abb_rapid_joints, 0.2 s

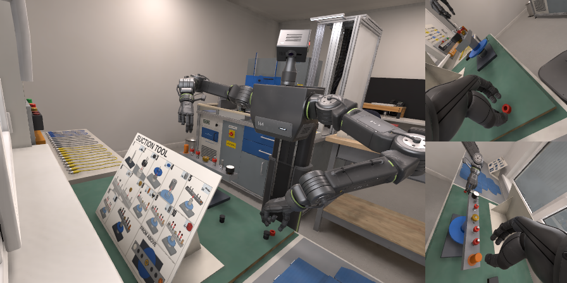R joints 121 73 -116 124 104 -51 -8, 439 -208 1062, 0 0 -100, 57 82 0, 26, tips 12 20 105, 20 58 105, 5 59 106, -8 34 55, -18 33 49. L joints 52 68 -75 103 106 -51 -63, 426 245 849, -1 0 -100, -12 99 0, 28, tips 13 -19 105, 19 -60 105, 5 -59 105, -8 -34 55, -18 -33 51. Torso joints 739. Base. Camera 998 533 1273, -66 -70 -27, -74 67 8
T_ROB_R: MoveAbsJ [120.6,72.5,-116.5,123.5,103.9,-50.6,-8.3], vmax, fine, tool0;
T_ROB_R: g_MoveTo 25.8;
T_ROB_R: Set_thumb [12.2,20.0,104.6];
T_ROB_R: Set_index [20.4,58.3,105.4];
T_ROB_R: Set_middle [5.2,58.6,105.8];
T_ROB_R: Set_ring [-8.3,33.6,55.4];
T_ROB_R: Set_little [-18.2,33.4,49.4];
T_ROB_L: MoveAbsJ [52.2,68.0,-75.3,103.3,105.9,-51.4,-63.3], vmax, fine, tool0;
T_ROB_L: g_MoveTo 28.0;
T_ROB_L: Set_thumb [12.8,-18.9,104.5];
T_ROB_L: Set_index [19.5,-59.7,105.2];
T_ROB_L: Set_middle [5.2,-59.3,105.2];
T_ROB_L: Set_ring [-8.4,-33.7,55.1];
T_ROB_L: Set_little [-17.8,-32.8,50.6];
Set_torso [739.0];
Set_base [0.0,0.0,0.0];

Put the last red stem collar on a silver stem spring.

T_ROB_R: g_MoveTo 25.4;
T_ROB_R: Set_thumb [12.3,20.1,104.7];
T_ROB_R: Set_index [20.4,57.4,105.3];
T_ROB_R: Set_little [-18.0,33.4,49.1];
T_ROB_L: MoveAbsJ [50.5,66.7,-75.8,101.7,105.2,-49.8,-64.5], vmax, fine, tool0;
T_ROB_L: g_MoveTo 27.9;
T_ROB_L: Set_thumb [12.7,-18.5,104.5];
T_ROB_L: Set_index [19.4,-59.7,105.2];
T_ROB_L: Set_middle [6.0,-59.5,105.3];
T_ROB_L: Set_ring [-8.4,-33.8,55.0];
T_ROB_L: Set_little [-17.6,-32.0,50.0];
Set_base [0.0,0.1,0.0];
